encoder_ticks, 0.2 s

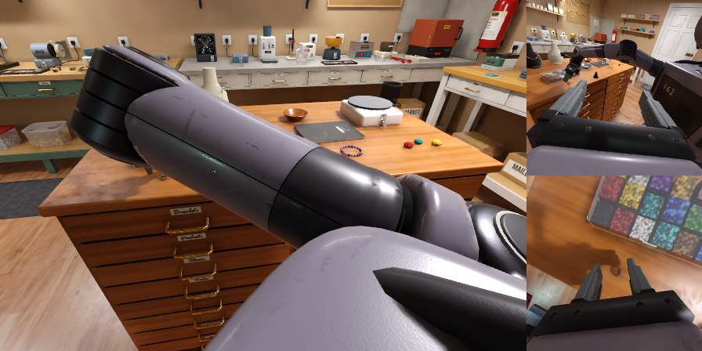R joints 111 -16 125 66 76 52 -37, 647 -360 43, 45 -7 -89, -17 -99 -1, 46. L joints 55 27 -12 97 -59 84 -37, 422 117 272, -15 -99 -7, -99 16 -2, 94. Torso joints 305. Camera 110 -72 369, 49 -68 -55, -81 -59 0
3307,1863,3465,2793,2910,2640,1631,46,2669,2358,1907,3149,1382,3008,1625,94,305

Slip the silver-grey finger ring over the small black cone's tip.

3287,1869,3479,2794,2923,2614,1617,46,2667,2359,1908,3150,1382,3008,1624,94,306
